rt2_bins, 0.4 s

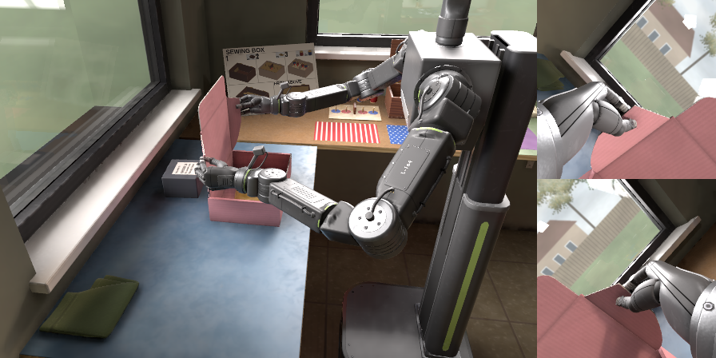R 631 -190 226, 64 77 0, 77 -64 1, 0, tips 13 32 105, 18 44 106, 4 44 105, -11 44 103, -23 47 92. L 627 188 226, 65 -76 0, -76 -65 -1, 0, tips 13 -30 104, 17 -42 105, 4 -44 104, -11 -42 103, -24 -44 92. Base. Camera 295 1093 753, 15 -84 -52, -98 -17 -1

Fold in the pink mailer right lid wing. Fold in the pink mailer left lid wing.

0 120 133 128 127 127 97 253 128 128 128 128 128 128 128 128 128 128 128 128 128 128 128 120 122 128 127 127 159 255 127 128 129 128 128 128 128 128 128 128 129 127 128 128 128 128 128 128
